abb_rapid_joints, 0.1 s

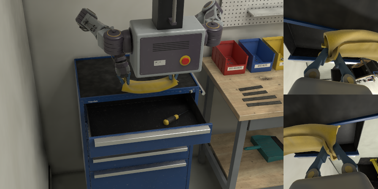R joints 96 26 48 109 45 -10 -12, 276 -127 233, -26 15 -95, 0 -99 -16, 7. L joints 98 26 46 110 44 -11 -12, 275 135 233, -26 -15 -95, 0 -99 15, 7. Torso joints 740. Base. Camera -1529 435 1363, 82 -18 -55, -20 -98 1
T_ROB_R: MoveAbsJ [96.5,25.6,48.4,109.0,45.3,-10.3,-11.9], vmax, fine, tool0;
T_ROB_R: g_MoveTo 7.0;
T_ROB_L: MoveAbsJ [98.0,25.8,45.8,109.8,43.6,-10.6,-12.1], vmax, fine, tool0;
T_ROB_L: g_MoveTo 6.8;
Set_torso [739.5];
Set_base [0.0,0.0,0.0];

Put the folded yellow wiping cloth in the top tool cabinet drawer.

T_ROB_R: MoveAbsJ [96.5,25.6,48.4,109.0,45.3,-10.3,-12.0], vmax, fine, tool0;
T_ROB_R: g_MoveTo 5.5;
T_ROB_L: MoveAbsJ [98.0,25.7,45.8,109.7,43.6,-10.6,-12.1], vmax, fine, tool0;
T_ROB_L: g_MoveTo 4.1;
Set_base [-53.9,-0.5,1.5];
